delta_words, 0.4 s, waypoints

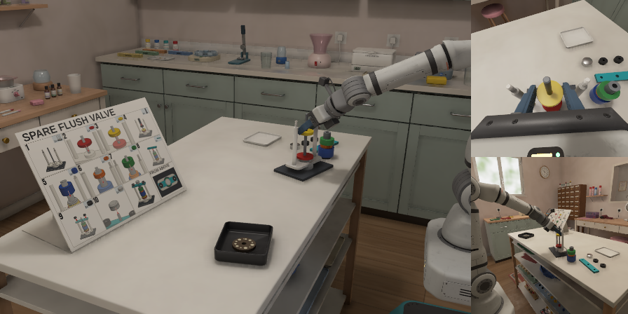R 228 454 1453, -53 67 52, 70 0 71, 49. Base. Camera 597, 0 35 93, 100 0 0

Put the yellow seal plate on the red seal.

R down 9 near 1 tipaway 0 close 10 B500500500
